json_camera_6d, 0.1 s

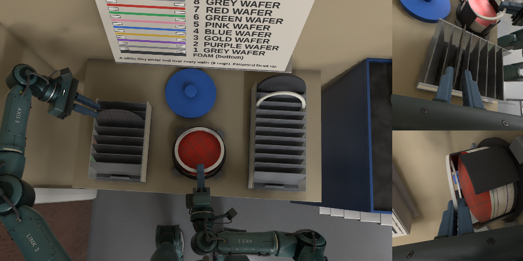R 13 114 1014, -4 -89 45, 2 45 89, 4. L -296 -60 1002, 70 34 63, -6 90 -43, 16. Base. Camera 1957, 0 -17 -98
{"right": {"position": [0.013, 0.114, 1.014], "rotation": [0.999, -0.045, -0.004, 0.024, 0.449, 0.893], "gripper": 0.004}, "left": {"position": [-0.296, -0.060, 1.002], "rotation": [0.711, -0.262, -0.652, -0.060, 0.902, -0.428], "gripper": 0.016}, "base": [0.000, 0.000, 0.000]}

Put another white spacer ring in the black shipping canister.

{"right": {"position": [0.013, 0.118, 1.027], "rotation": [0.999, -0.045, -0.008, 0.024, 0.373, 0.927], "gripper": 0.000}, "left": {"position": [-0.288, -0.056, 1.010], "rotation": [0.714, -0.275, -0.643, -0.059, 0.892, -0.448], "gripper": 0.016}, "base": [0.000, 0.000, 0.000]}
